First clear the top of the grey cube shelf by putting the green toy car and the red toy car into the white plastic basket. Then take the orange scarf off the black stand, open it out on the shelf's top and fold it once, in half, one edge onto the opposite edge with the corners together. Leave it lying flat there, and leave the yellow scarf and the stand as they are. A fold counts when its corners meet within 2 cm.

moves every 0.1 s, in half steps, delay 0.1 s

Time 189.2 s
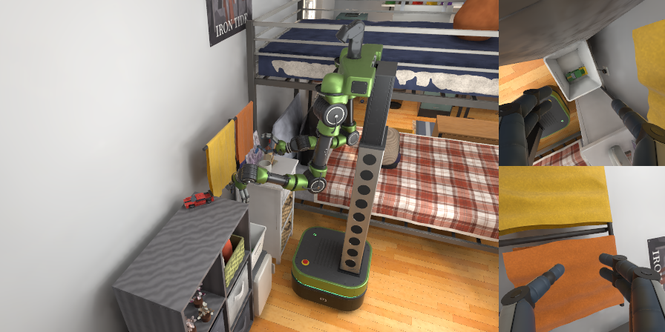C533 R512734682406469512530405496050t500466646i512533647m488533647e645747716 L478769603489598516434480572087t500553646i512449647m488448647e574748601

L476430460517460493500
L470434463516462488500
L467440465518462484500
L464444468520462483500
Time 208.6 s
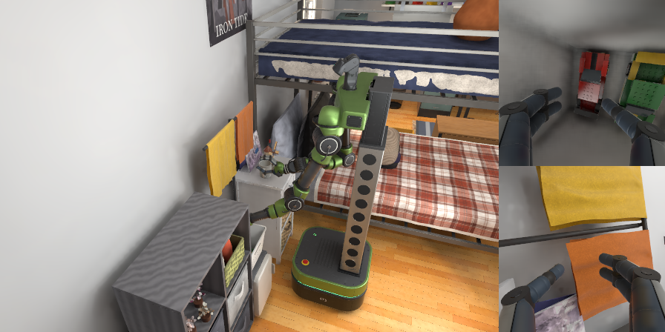C533 R508770683406468512532405496050t500466646i512533647m488533647e642785713 L475875605488595470535532588050t500534644i512466646m488466646e555780605

R438492512501500507500 L506394510t500495500i500504500m500504500
R448494511501500507500 L508382515t500483496i500513498m500513498
R463494509 L512378516t500496500i500504500m500504500
R480496504500500503500 L516378521t500504502i500498501m500498501
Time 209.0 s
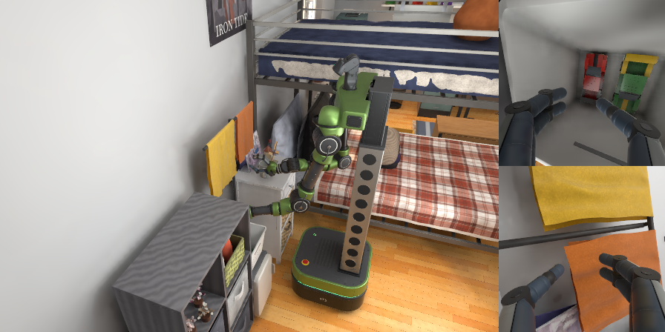C533 R498769685408463511536407495050t500466646i512533647m488533647e635785709 L476857607487595470535532588031t500523643i512475646m488475646e562782605

R491498502 L518382524m500494501
L520396525
L518412521t500502500
L516434518
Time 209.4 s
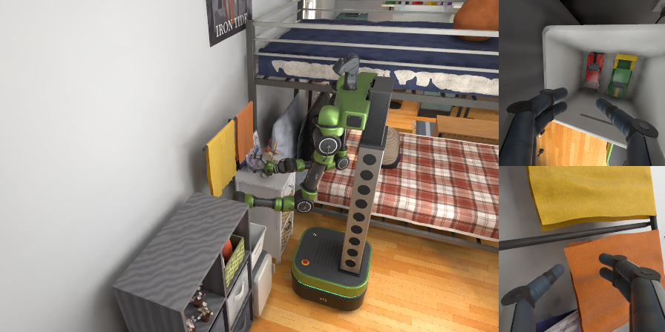C533 R496769685408462511537407495050t500466646i512533647m488533647e634786708 L479838611487595470535533588042t500530646i512470647m488470647e566783606

L511452512
R503498500 L507472508
hold
hold
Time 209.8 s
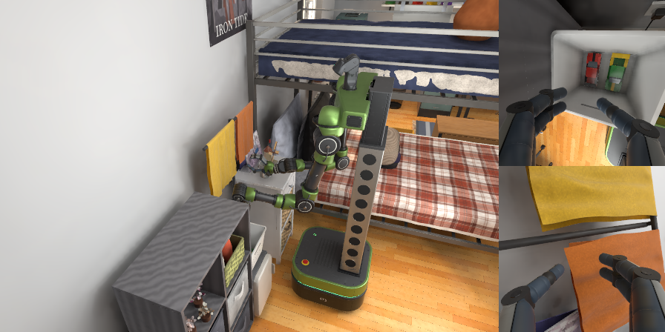C533 R496769685408463511537407495050t500466646i512533647m488533647e634786708 L480830613488595470535533588043t500531646i512470647m488470646e566783606

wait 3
R502498499
hold
hold
R497500500
R490500501
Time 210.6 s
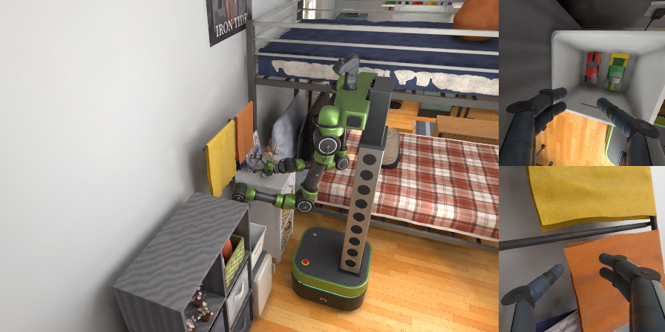C533 R496769685408463511537407495050t500466646i512533647m488533647e634786708 L480830613488595470535533588043t500531646i512470647m488470646e566783606

R480502502
R473502502
R464502502500502500500
R460502503
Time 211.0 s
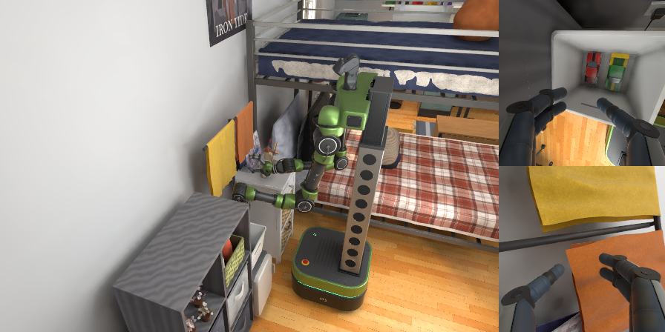C533 R492769685408463512537407495050t500466646i512533647m488533647e630786707 L480830613488595470535533588043t500531646i512470647m488470646e566783606

R460502503
R464498505
R471494504
R480490504
